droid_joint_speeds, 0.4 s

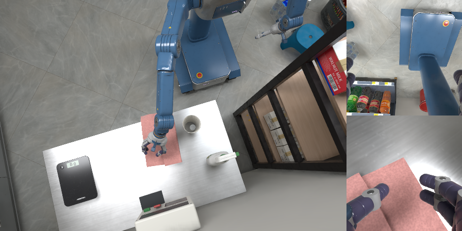R joints 121 27 47 -37 -40 118, 745 -574 72, 42 -41 -81, -57 -81 12, 39, tips 0 -29 146, 12 28 147, -12 28 147. L joints 168 0 140 0 -41 90, 307 224 34, -24 0 -97, 0 -100 0, 126, tips 0 75 145, 12 -74 147, -12 -74 147. Torso joints 664. Camera 832 -490 1396, -17 5 -98, 29 96 0

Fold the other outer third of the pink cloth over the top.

[-0.28, -0.04, -0.28, 0.00, 0.06, 0.17, 0.69, 0.000, 0.000, 0.000, 0.000, 0.000, 0.000, 0.000, 0.000, 0.000, 0.00, 0.00, 0.00, 0.00, 0.00, 0.00, 0.00, 0.000, 0.000, 0.000, 0.000, 0.000, 0.000, 0.000, 0.000, 0.000, 0.000]
